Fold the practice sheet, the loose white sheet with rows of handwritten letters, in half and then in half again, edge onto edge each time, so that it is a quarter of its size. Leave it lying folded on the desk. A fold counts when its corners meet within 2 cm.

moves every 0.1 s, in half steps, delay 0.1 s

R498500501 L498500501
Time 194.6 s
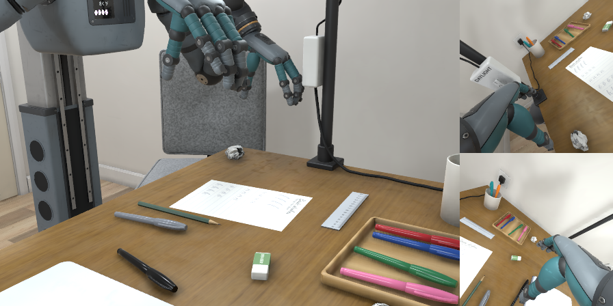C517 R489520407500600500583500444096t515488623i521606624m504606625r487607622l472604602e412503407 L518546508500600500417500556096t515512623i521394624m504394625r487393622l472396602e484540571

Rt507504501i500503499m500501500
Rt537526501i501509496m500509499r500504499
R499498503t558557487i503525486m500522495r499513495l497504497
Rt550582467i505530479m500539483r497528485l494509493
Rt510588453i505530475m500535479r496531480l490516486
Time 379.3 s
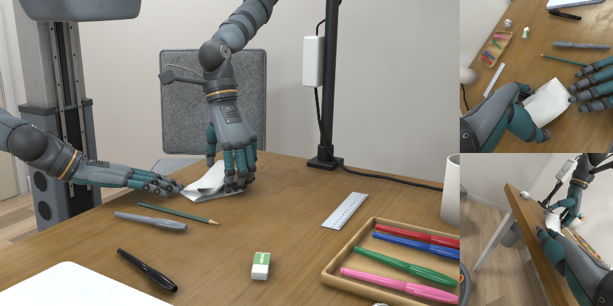C517 R450592460527596507593472525029t555604574i527643597m504653602r482645597l460623585e360518455 L493575470486596523454473585072t515497624i521410625m504411625r488409621l473409609e517492533

hold
Li500498500m501497500
R496500500m501491510
R496490500 Lm501496500
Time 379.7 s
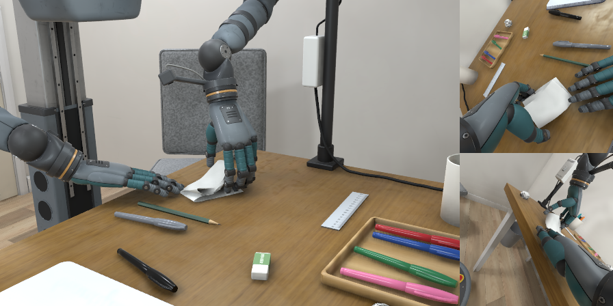C517 R450592460527596507593472525029t555604574i527643597m504653602r482645597l460623585e360518455 L493575470486596523454473585072t515497624i521410625m504410625r488409621l473409609e517492533

R496484500
R498480501m500494506
R505478502 Li500498501
R512478503m500504496
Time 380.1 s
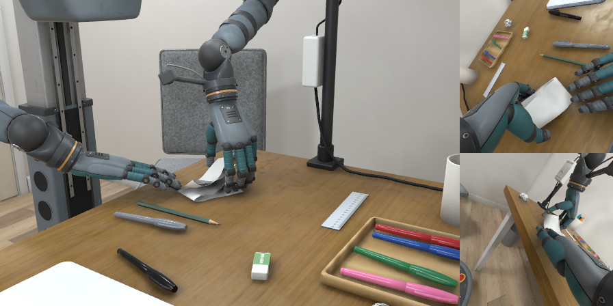C517 R450588460525596507593474525025t555604574i527643597m505645611r482645597l460623585e359517456 L493575470486596523454473585072t515497624i521410625m504410625r488409621l473409609e517492533

R520482506m500508492 Li500497500
R528488507m500508491
R529492506m500503496 Lm500498501
R527496505
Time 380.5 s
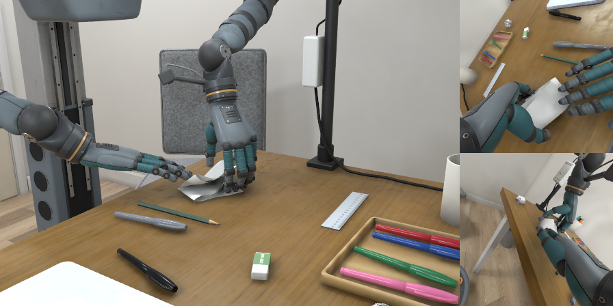C517 R455585461525597507593474525029t555604574i527643597m505652604r482645597l460623585e361519460 L493575470485596523454473585073t515497624i521410626m505408625r488409621l473409609e517492533

R525498506m500499500e520516504
R525500506m500504495 Lm499498501
R523500507 Li500496499
R524500509
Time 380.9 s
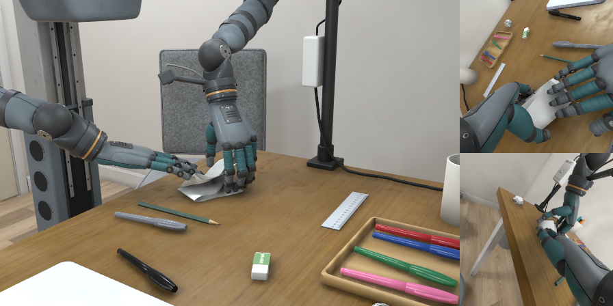C517 R460585462525597506593474525027t555604574i527643597m505648608r482645597l460623585e365523461 L493575470486596523454473585073t515497624i521410626m505409625r488409621l472409609e517492533

R525500506 L498508505m499498501
R522500505m500499500
R512500503m500503496 Li501499500
Lm500498501
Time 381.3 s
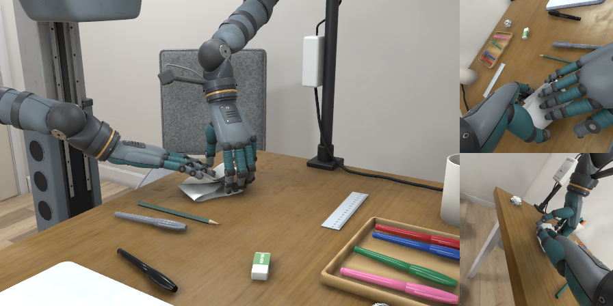C517 R466585463525597507593474525027t555604574i527643597m505649608r482645597l460623585e369526463 L493575470486596523455473585074t515497624i521408625m504409625r488409621l472409609e517492533

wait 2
Li500499500
Li500500501
R497500499 Lm499498501
hold
Rm500499500
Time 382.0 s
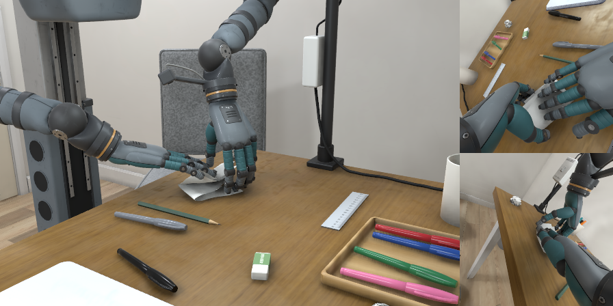C517 R466585463525597507593474525028t555604574i527643597m505650606r482645597l460623585e370526464 L493575470486596523455473585073t515497624i521408626m504409626r488409621l472409609e517492533

Rm500503496 Li501500499
hold
Lm500498500
Rm499502498
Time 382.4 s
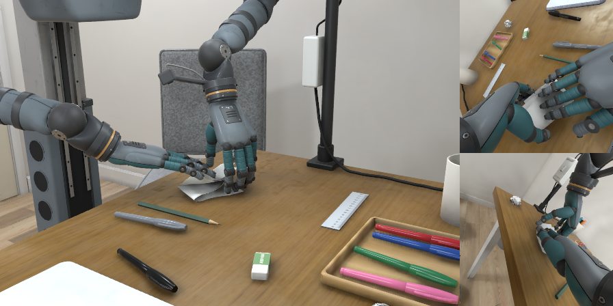C517 R466585462525597507593474525027t555604574i527643597m505649607r482645597l460623585e370526463 L493575470486596523455473585073t515497624i521409625m504410625r488409621l472409609e517492533

Li499501500
hold
Rm500499500
Rm500499501 Li499501501m500497501
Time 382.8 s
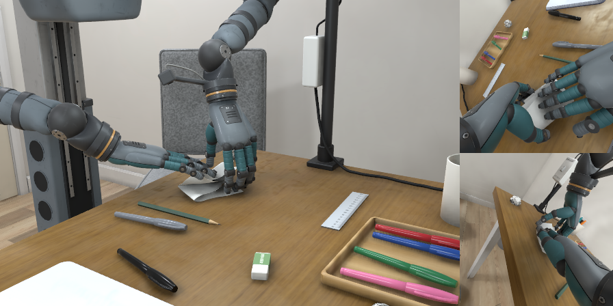C517 R466585462525597507593474525028t555604574i527643597m504651606r482645597l460623585e370526463 L493575470486596523455473585073t515497624i521409625m504409625r488409621l472409609e517492533

Rm500497502
Rm500495505
Rm500495504
Rm500495504
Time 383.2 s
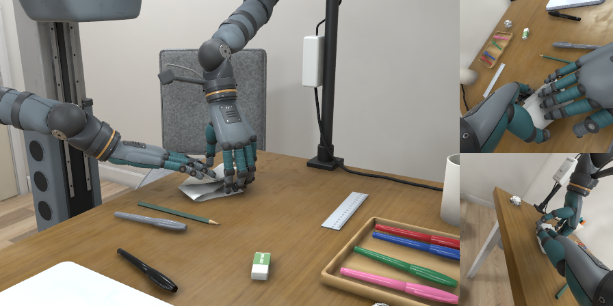C517 R465585463525597507593474525027t555604574i527643597m504647608r482645597l460623585e370526463 L493575470486596523455473585073t515497624i521409626m504409625r488409621l472409609e517492533

Li499502500
Rm500496502 Lm500497500
Rm500496502
hold
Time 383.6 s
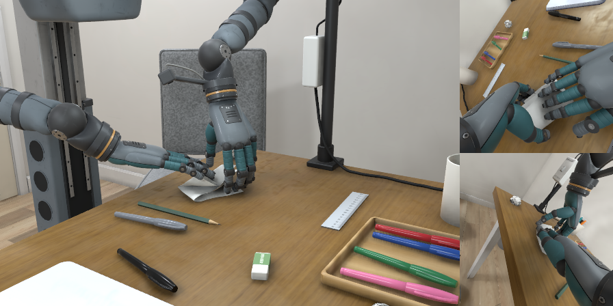C517 R466585463525597507593474525024t555604574i527643597m504642612r482645597l460623585e370526463 L493575470486596523455473585073t515497624i521409626m504409625r488409621l472409609e517492533

hold
R500506500 Lm501497500
R500510500
R499510503
R499512503 Li500502500
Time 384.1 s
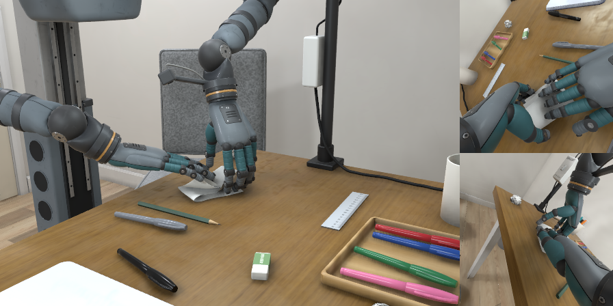C517 R466586462525597507593474525023t555604574i527643597m504640614r482645597l460623585e370527463 L493575469485596523455473585073t515497624i521409626m504409625r488409621l472409609e517492533

R499512503
R499510503
hold
R498504501m500499501 Li499502500
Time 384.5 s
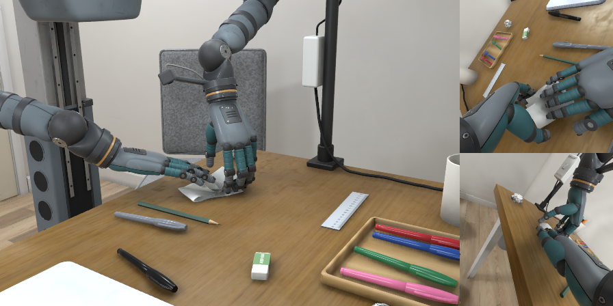C517 R466588463526596507593474525023t555604574i527643597m504640613r482645597l460623585e370527463 L493575470485596523455473585073t515497624i521409625m504409625r488409621l472409609e517492533

hold
hold
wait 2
R498504501 Li499503500
Lm500497501
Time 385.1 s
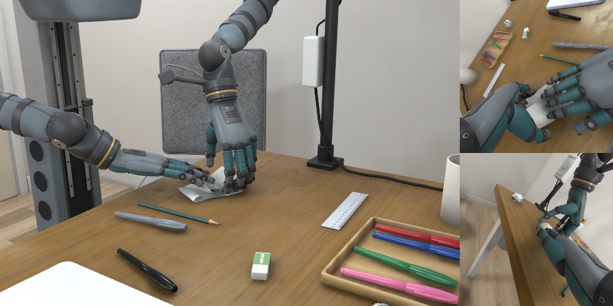C517 R465588463526596507593473525023t555604574i527643597m504641612r482645597l460623585e370527463 L493575470486596523455473585073t515497624i521409625m504409625r488409621l472409609e517492533

R501504502
R501504502 Li500500501m500498501
Li501499500
R500504500 Li501499500
R499506498 Li501498500m500498501
R500504496
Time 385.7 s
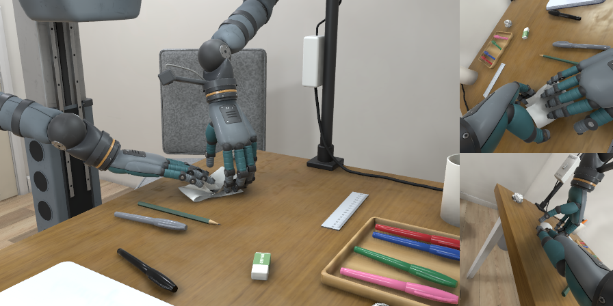C517 R465589463526596507593473525024t555604574i527643597m504642612r482645597l460623585e370527463 L493575470486596523455473585072t515497624i521411625m504409625r488409621l472409609e517492533

R500504496 Li500498500
R500506496
R500506496 Lm499498502
R499504494
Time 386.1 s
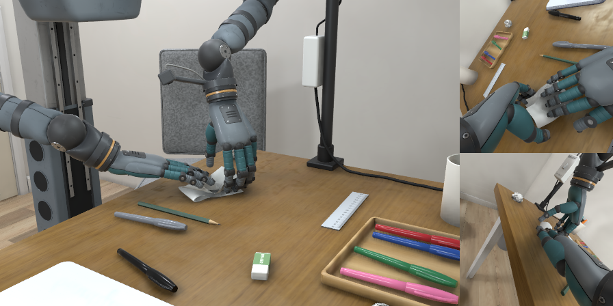C517 R466589462526596507593473526024t555604574i527643597m506643611r482645597l460623585e371527462 L493575470486596523455473585073t515497624i521410626m504409625r488409621l472409609e517492533

R499504494 Li500498500
R499506494 Li501500500m499498501
R499506494 Li500501500
R499504494
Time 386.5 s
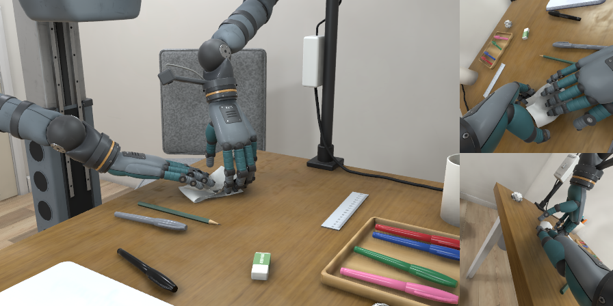C517 R466589461526596507593473526025t555604574i527643597m507643611r482645597l460623585e371527461 L493575469486596523455473585073t515497624i521408625m504409626r488409621l472409609e517492533

R499504494
R501504493 Lm500498500
hold
R500506496
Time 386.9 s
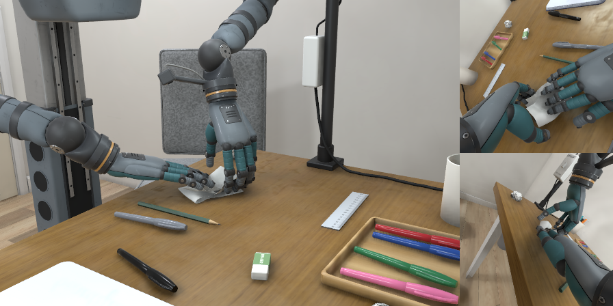C517 R466589460526596507593473526025t555604574i527643597m507644610r482645597l460623585e371527460 L493575469486596523455473585073t515497624i521409625m504409626r488409621l472409609e517492533

hold
hold
Li500501500
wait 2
R498504496 Lm500498501
R500504496
R499506494 Li500502501
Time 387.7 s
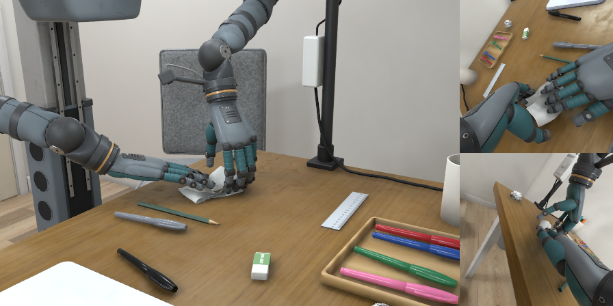C517 R466589460527596507593473526025t555604574i527643597m508644610r482645597l460623585e371527460 L493575470486596523455473585073t515497624i521409625m504409625r488409621l472409609e517492533

R499506494
R499504494 Li500502500
R501504493
R501506493 Lm500497500
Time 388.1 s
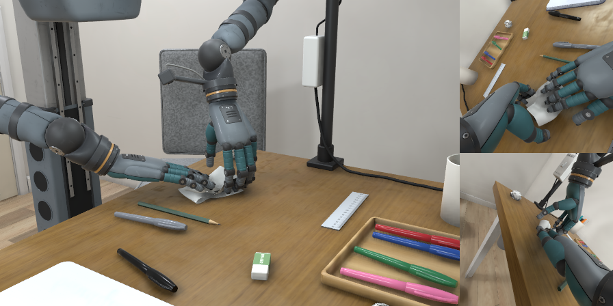C517 R466590459527596507593473526025t555604574i527643597m508644610r482645597l460623585e371527459 L493575469486596523455473585073t515497624i521409626m504409626r488409621l472409609e517492533

R499506494
R499506494
R499506494
R498506492
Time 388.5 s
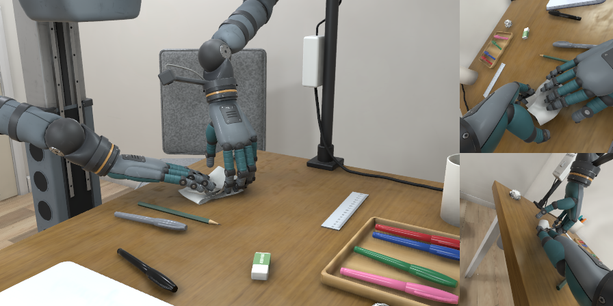C517 R466590458527596507593472526025t555604574i527643597m508644610r482645597l460623585e372527459 L493575470486596523454473585073t515497624i521409625m504409625r488409621l472409609e517492533

hold
R500504491
R500506491 Li500503501
hold
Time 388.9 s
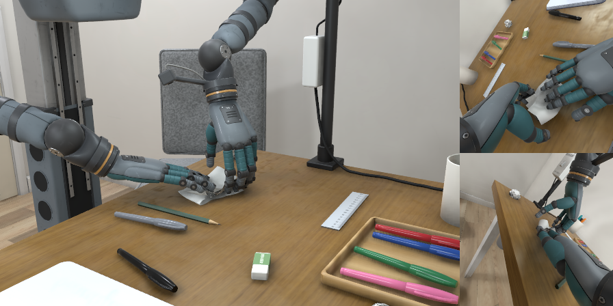C517 R466590458527596507592472526025t555604574i527643597m508644610r482645597l460623585e372527458 L493575470486596523454473585073t515497624i521408625m504409625r488409621l472409609e517492533

hold
R500504496
hold
hold
Li500504500m500498501
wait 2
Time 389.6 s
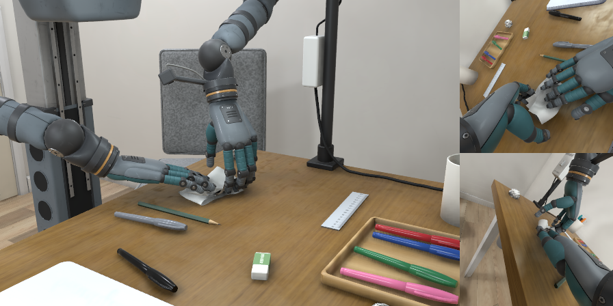C517 R466590457527596507592473526025t555604574i527643597m509645609r482645597l460623585e372527458 L493575470486596523454473585073t515497624i521409626m504409625r488409621l472409609e517492533

R499496503 Li501503500
R498486510
R494480511
R487478510 Li500501500
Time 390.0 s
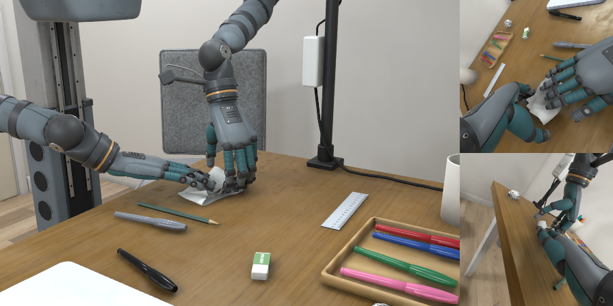C517 R466588458526596507593474526023t555604574i527643597m505641613r482645597l460623585e371527459 L493575469486596523454473585072t515497624i521411625m504410625r488409621l472409609e517492533

R478478506
R470478501 Li500499500
R464482495
R463484491 Li500499500
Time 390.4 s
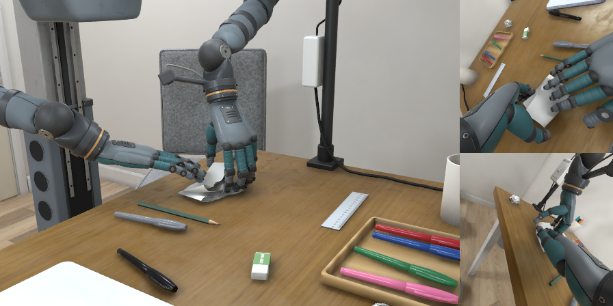C517 R462583459525597506593474525023t555604574i527643597m504640614r482645597l460623585e366524461 L493575470486596523454473585072t515497624i521412625m504409625r488409621l472409609e517492533

R463488491500498500500 Li500499500m501497501
R465490492500496500500 Li500498500
R466490489500494500500e476470467
R464490490500494500500
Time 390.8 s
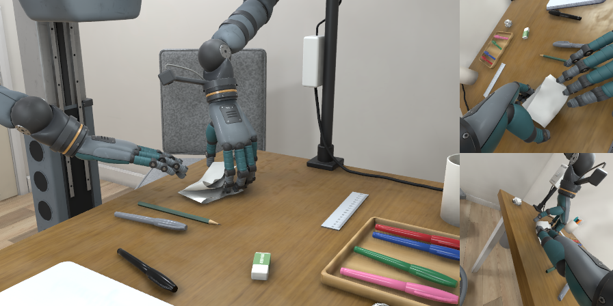C517 R453580457525597507593474527023t555604574i527643597m504640614r482645597l460623585e359518457 L493575470486596523454473585073t515497624i521410625m504409625r488409621l472409609e517492533

R464490490500494500500
R467492491500494500500
R468494488500494500500 Lm500498501
R468498488501494502500 Li499499500
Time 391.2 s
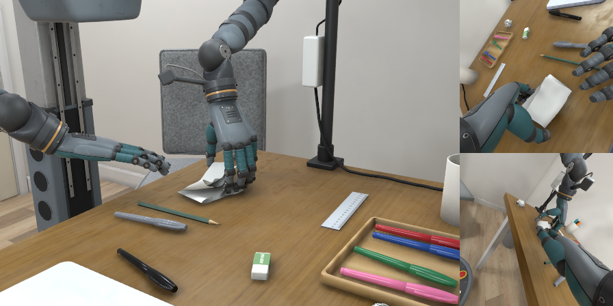C517 R446578454525596508591474531023t555604574i527643597m504640614r482645597l460623585e354510451 L493575470486596523454473585073t515497624i521410625m504409625r488409621l472409609e517492533

R470500488499494503500
R475500490500496500500e491480486
R487500495500498500500
R494500501
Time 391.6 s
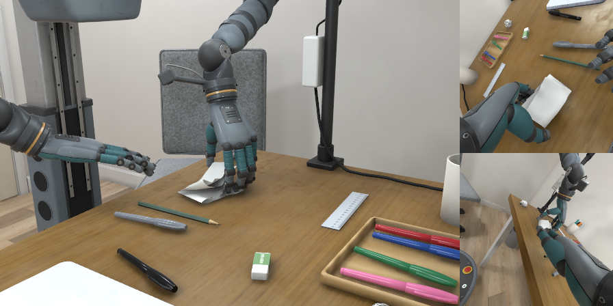C517 R440578451524597509590474534023t555604574i527643597m504640614r482645597l460623585e352505448 L493575470486596523454473585073t515497624i521410625m504409625r488409621l472409609e517492533

hold
Li500499500
hold
hold
R501500502
hold
Li500498500
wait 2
L500500504506500504500i500498499
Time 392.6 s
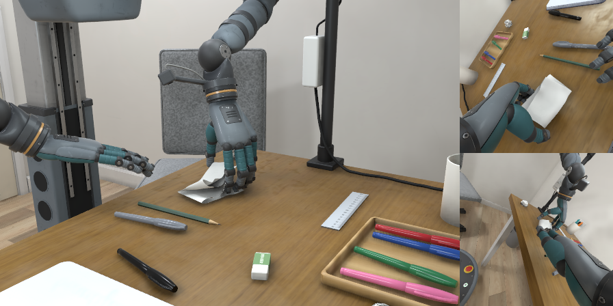C517 R439578451524597509590474535023t555604574i527643597m504640614r482645597l460623585e352505447 L493575470486596523454473585073t515497624i521410626m504409625r488409621l472409609e517492533

L501494502511500506500m501498500
R501498502 L503490496512500507500i501500500
L506490493512500507500i500501501
L508490489511500506500m499501500
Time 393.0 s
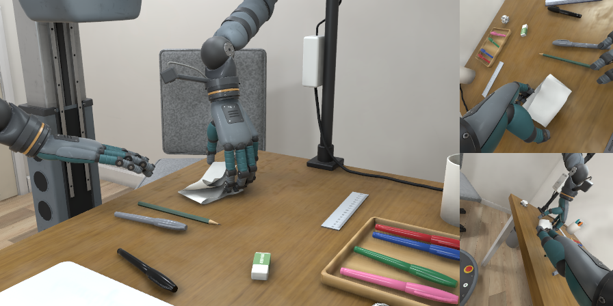C517 R440578451524597509590474535023t555604574i527643597m504640614r482645597l460623585e352505447 L493574469483594529455466583075t515497624i521408625m505407626r488409621l472409609e517491531

L507492488511502506500i500501500m499502500
R499500503 L508494485512502507500
L510492484511500506500e492488468
L512484483509500505500
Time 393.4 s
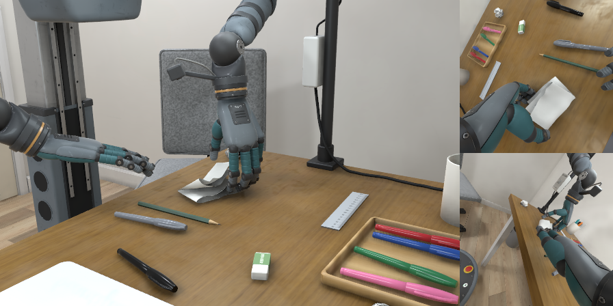C517 R440578451524597509590474535023t555604574i527643597m504640614r482645597l460623585e351504447 L495572467479591537458458580073t515497624i521409626m504408625r488409621l472409609e516489526

L512478483
L515472484
L516468486497500499500
L515466491494500496500
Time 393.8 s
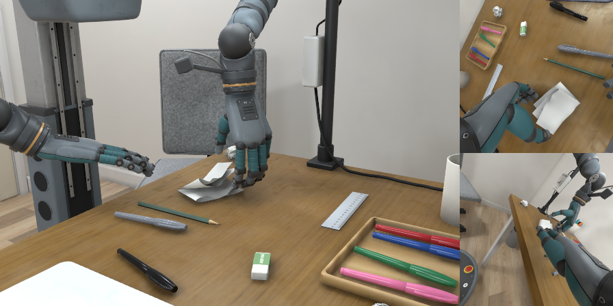C517 R440578451524597509590474535023t555604574i527643597m504640614r482645597l460623585e352504447 L498568463476588541459452578073t515497624i521409625m504409625r488409621l472409609e515486521

L514468493491500495500
L513470494491498495500
L513470494489498494500
L512472497488500493500
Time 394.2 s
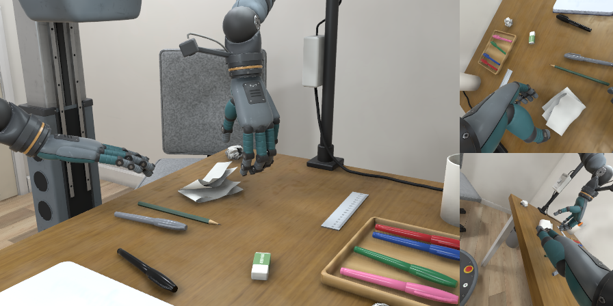C517 R440578451524597509590474535023t555604574i527643597m504640614r482645597l460623585e352504447 L501561460479591536457458580073t515497624i521409625m504409625r488409621l472409609e517482523

L510474498489500494500
L511474499489500494500
L509478500491500495500
L505486502495500498500
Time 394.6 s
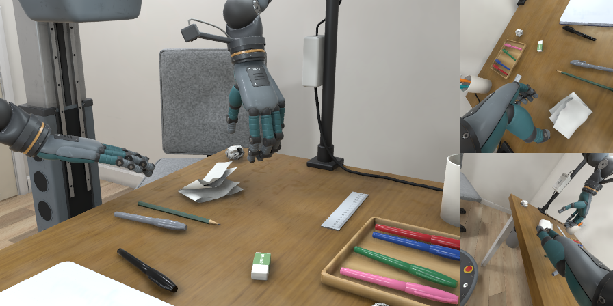C517 R440578451524597509590474535023t555604574i527643597m504640614r482645597l460623585e352504447 L504555459483594528455467583073t515497624i521409625m504409625r488409621l472409609e519479527

L501494502497500499500
hold
hold
hold
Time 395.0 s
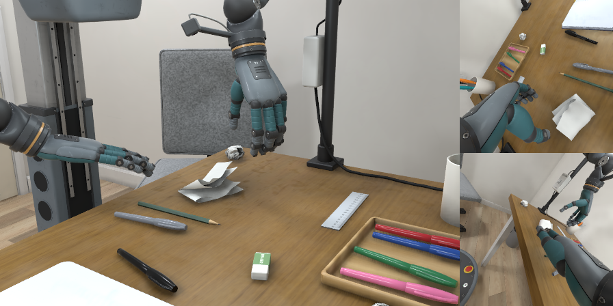C517 R440578451524597509590474535023t555604574i527643597m504640614r482645597l460623585e352504447 L505553458484595526455470584073t515497624i521409625m504409625r488409621l472409609e519478528

hold
L502502504
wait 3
Rm500510492
hold
Rm500509492
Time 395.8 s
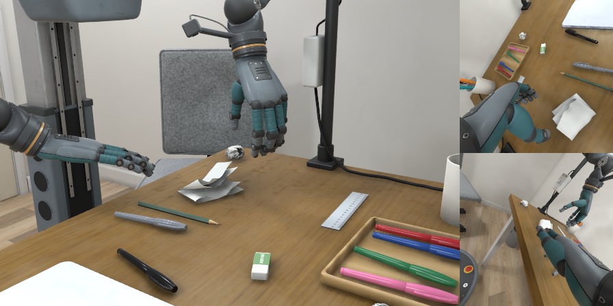C517 R440578451524597509590474535023t555604574i527643597m504640614r482645597l460623585e352504447 L505554458484595526455470584073t515497624i521409625m504409625r488409621l472409609e519478528

Rm500506494
hold
hold
hold
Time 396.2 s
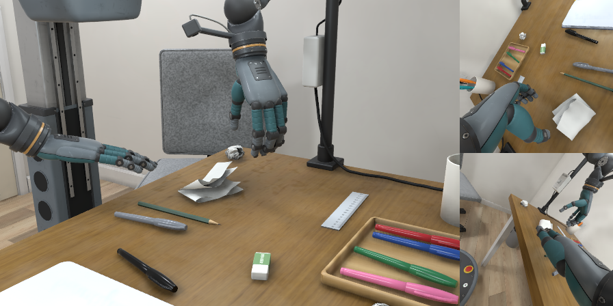C517 R440578451524597509590474535029t555604574i527643597m504653602r482645597l460623585e352504447 L505554458484595526455470584073t515497624i521409625m504409625r488409621l472409609e519478528

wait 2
R501500488499492498500
R505500473497486499500
R507500463498484501500
R509500463498482501500
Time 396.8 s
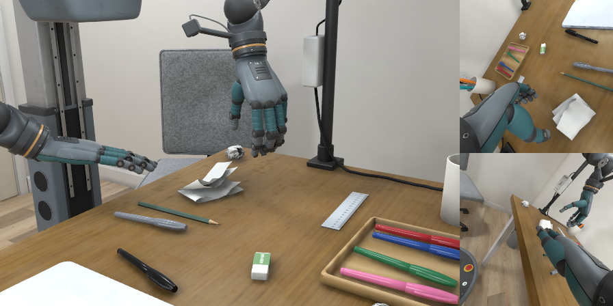C517 R440578449524597510589474538029t555604574i527643597m504653602r482645597l460623585e353505445 L505554459484595526455470584073t515497624i521409625m504409625r488409621l472409609e519478528

R513502461497480499500
R515504462497480499500
R521504464498478501500
R526504466498476501500
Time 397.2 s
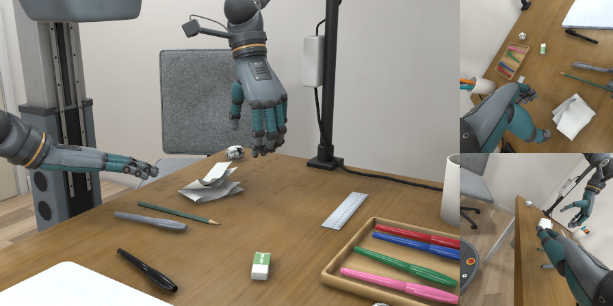C517 R443579440523597512581475552029t555604574i527643597m504653602r482645597l460623585e359508438 L505554458484595526455470584073t515497624i521409625m504409625r488409621l472409609e519478528

R531504468497476499500
R537504470496474500500
R544508466496472500500
R552512465496470500500
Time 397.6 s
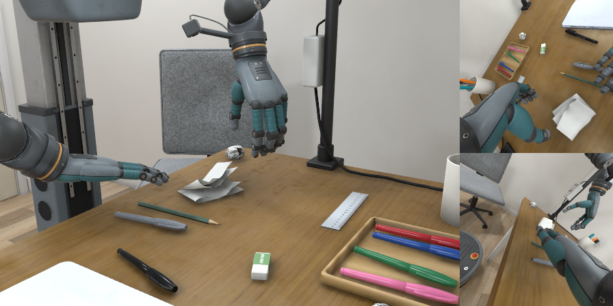C517 R449580433520597514572475565029t555604574i527643597m504653602r482645597l460623585e371513431 L505554458484595526455470584073t515497624i521409625m504409625r488409621l472409609e519478529

R559516466496470500500
R563518466495474498500
R560518472495478498500
R550518479496480500500
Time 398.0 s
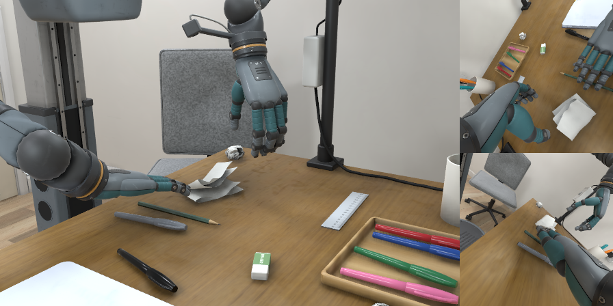C517 R462584424517597516553477582029t555604574i527643597m504653602r482645597l460623585e393518426 L505554458484595526455470584073t515497624i521409625m504409625r488409621l472409609e519478529

R535514490496486500500
R523508502497492499500
R518504520
R517500532
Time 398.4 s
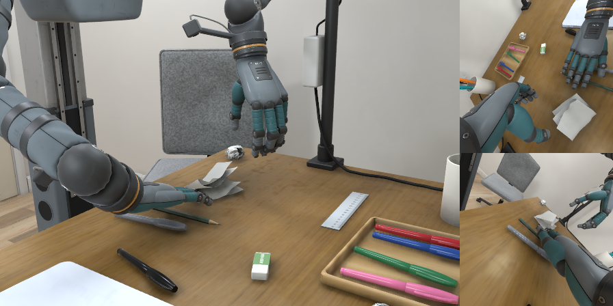C517 R471587421516598516543479588029t555604574i527643597m504653602r482645597l460623585e408518425 L505554458484595526455470584073t515497624i521409625m504409625r488409621l472409609e519478529

R511498524498500501500
hold
hold
hold
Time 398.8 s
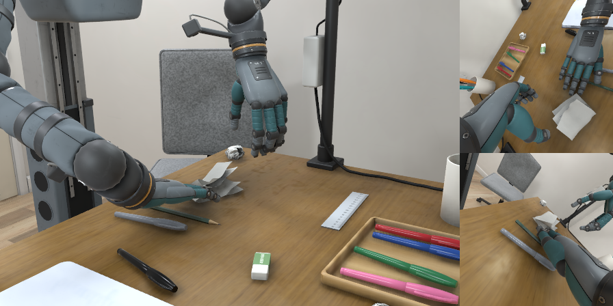C517 R474587425515598515543480588029t555604574i527643597m504653602r482645597l460623585e408519427 L505554459484595526455470584073t515497624i521409625m504409625r488409621l472409609e519478529

hold
hold
hold
R497498504
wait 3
R502500510
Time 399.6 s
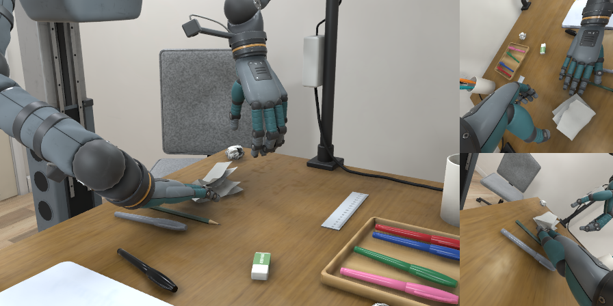C517 R473587425515598515543480588029t555604574i527643597m504653602r482645597l460623585e408519427 L505554458484595526455470584073t515497624i521409625m504409625r488409621l472409609e519478529

R507500519
R508502523
R510504522
R509506520
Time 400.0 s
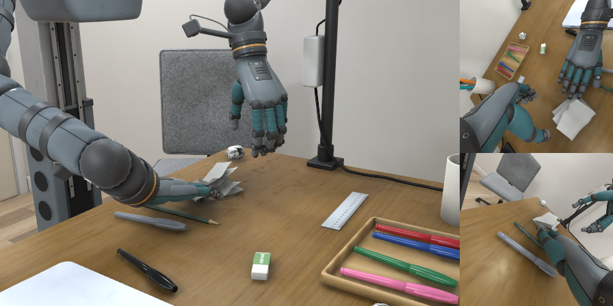C517 R475588428515598515543480588029t555604574i527643597m504653602r482645597l460623585e408520427 L505554458484595526455470584073t515497624i521409625m504409625r488409621l472409609e519478529

R506508517
hold
R500500504
hold
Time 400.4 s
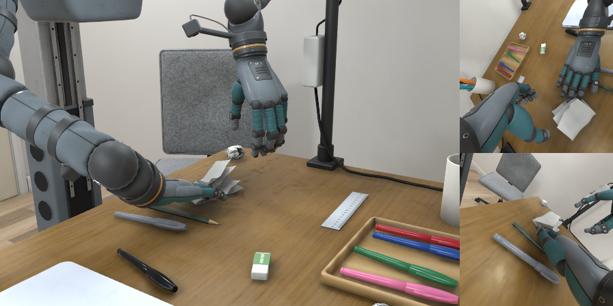C517 R476589431515598515543480588029t555604574i527643597m504653602r482645597l460623585e409521429 L505554458484595526455470584073t515497624i521409625m504409625r488409621l472409609e519478529

hold
R499498503
R499502503
R499506503
R499506503
R499506503
R499506503
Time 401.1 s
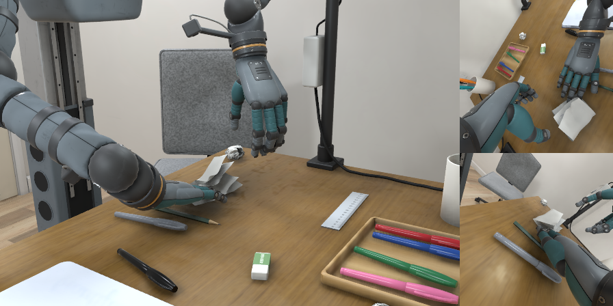C517 R476590431515598515543480588030t555604574i527643597m504653602r482645597l460623585e409521429 L505554458484595526455470584073t515497624i521409625m504409625r488409621l472409609e519478529

R499508503
R498508501
Ri500499501
hold
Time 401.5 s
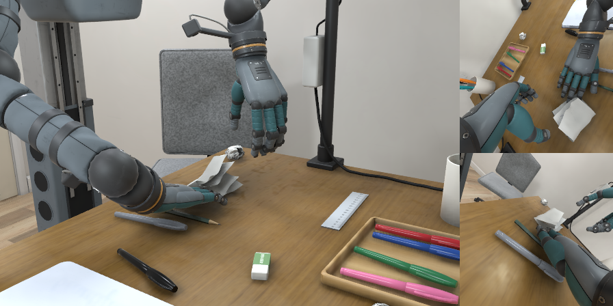C517 R477592431516597516543478588031t555604574i527645595m504656599r482645597l460623585e411521429 L505554459484595526455470584073t515497624i521409625m504409625r488409621l472409609e519478529

R497506504
hold
R496506502
hold
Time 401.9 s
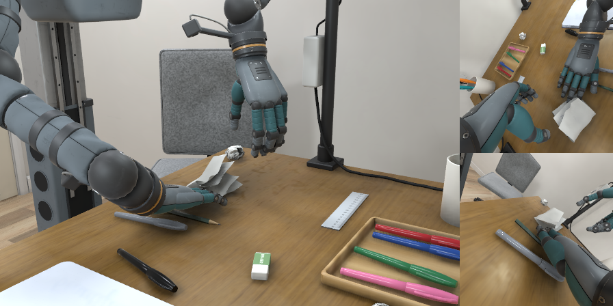C517 R477592431516597516543478588032t555604574i527645595m504656598r482645597l460623585e411521429 L505554458484595526455470584073t515497624i521409625m504409625r488409621l472409609e519478529

hold
hold
R499506503 L487494510498496501500t500504500i500496500m500497500r500496500l500495498e502492504
L474490519498492501500
R497508504 L467490524496490502500m500497500
